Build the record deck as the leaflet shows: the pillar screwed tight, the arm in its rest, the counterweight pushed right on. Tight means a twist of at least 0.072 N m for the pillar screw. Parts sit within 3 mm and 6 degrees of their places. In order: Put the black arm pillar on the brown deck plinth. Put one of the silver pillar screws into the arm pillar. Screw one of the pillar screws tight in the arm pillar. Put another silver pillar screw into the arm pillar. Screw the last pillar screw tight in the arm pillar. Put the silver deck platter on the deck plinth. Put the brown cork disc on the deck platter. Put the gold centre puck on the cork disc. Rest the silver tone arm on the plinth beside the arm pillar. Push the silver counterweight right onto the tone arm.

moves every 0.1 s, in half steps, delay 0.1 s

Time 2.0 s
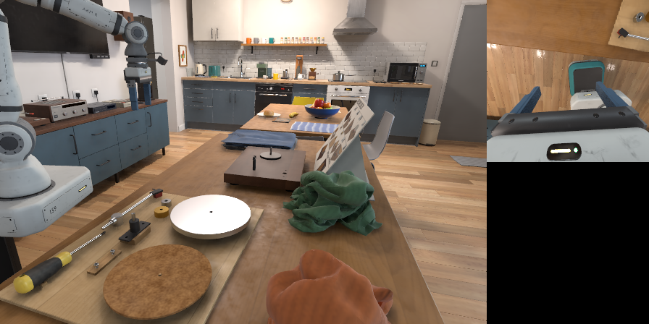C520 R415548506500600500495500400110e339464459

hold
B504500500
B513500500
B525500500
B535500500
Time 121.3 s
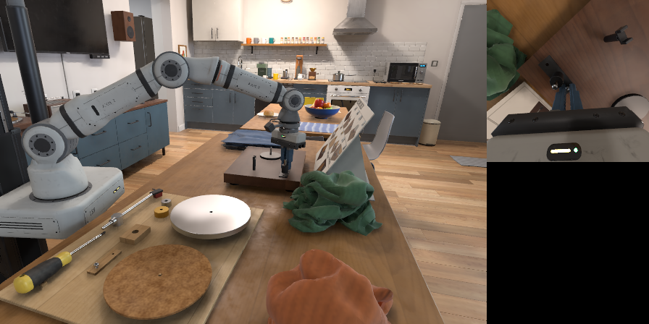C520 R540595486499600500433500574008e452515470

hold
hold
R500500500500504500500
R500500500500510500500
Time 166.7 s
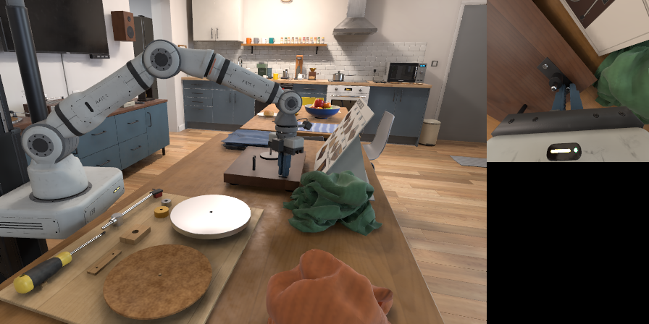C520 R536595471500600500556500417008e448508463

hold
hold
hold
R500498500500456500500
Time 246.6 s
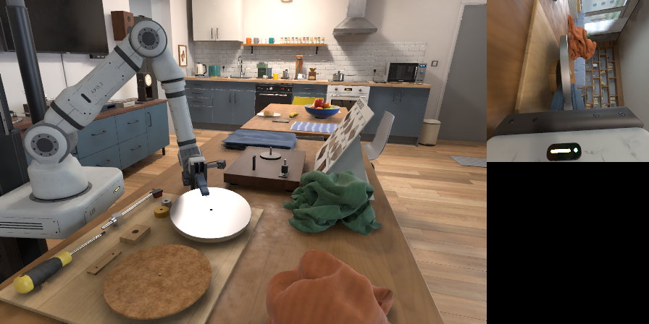C520 R479595427533517407506402484013e435495475

hold
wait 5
R500494500
R500490500499500498500
R500480500496500498500
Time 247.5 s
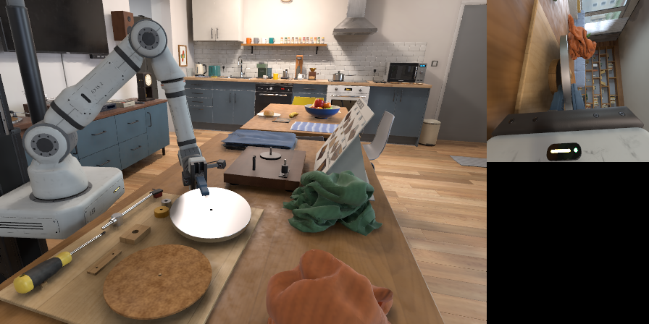C520 R479595427533518407506402483013e435495475

R498472501490500497500
R498466501486500495500
R501462502485498493500
R501464502485496493500
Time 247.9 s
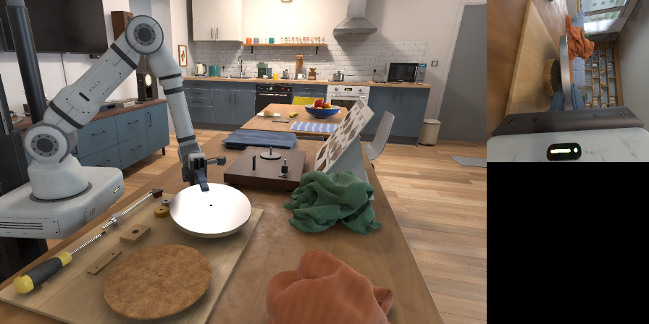C520 R479591427533517407505401484013e433492475

R500466500484496494500
R497472500485498496500
R500472500486498495500
R498478501489500495500
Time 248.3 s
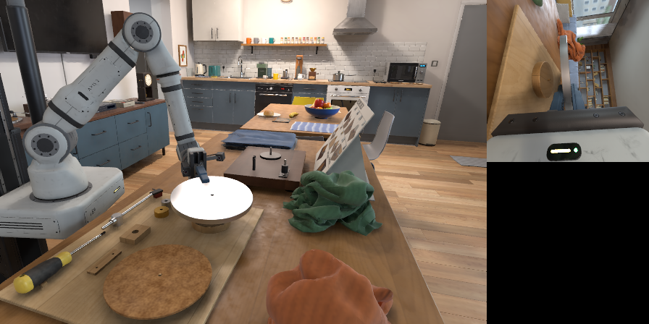C520 R479585427535510407504400491013e431491474

R500484500489500495500
hold
R499492498490498497500
hold
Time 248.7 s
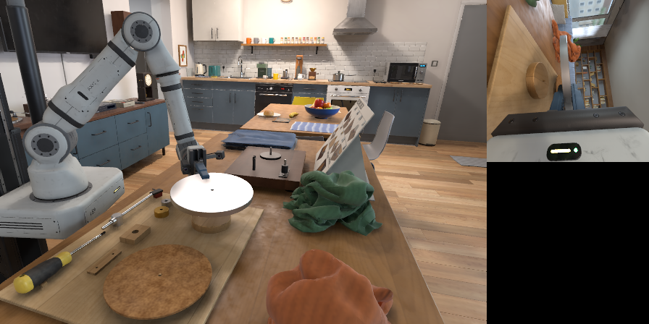C520 R479583427536506407502400494013e431491474

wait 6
R498492501
hold
hold
hold
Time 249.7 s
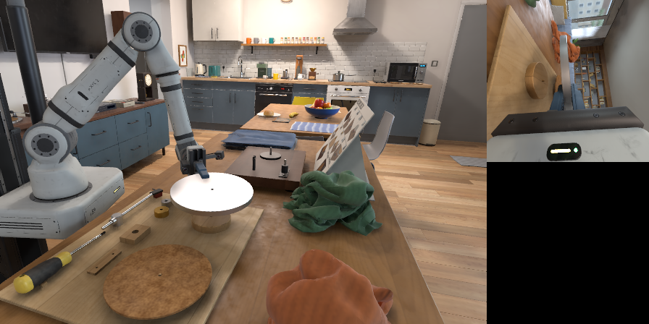C520 R479583427536505407502400495013e431491474

R502484506492498496500
R505476514492492496500
R510464525489486495500
R511460532489484495500
R514460537489484495500
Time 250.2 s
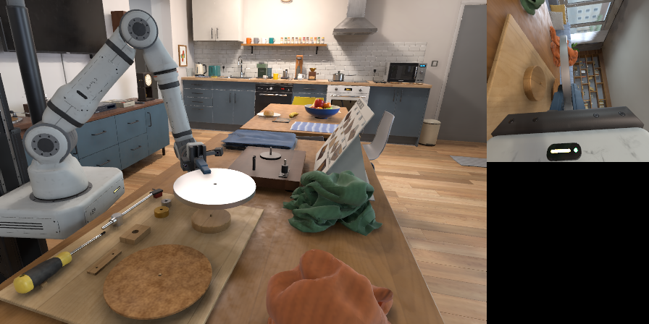C520 R481578431543503410501400498013e427488476

R515468541489482495500
R518476546491480494500
R519484550494480495500
R519486553495482496500
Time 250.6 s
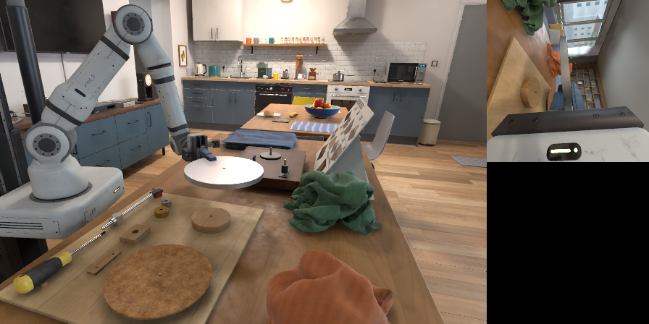C520 R484574439554500416500400500013e424486478

R519488553493482497500
R517488554495482496500
R515490556495482496500
R515490556495484496500
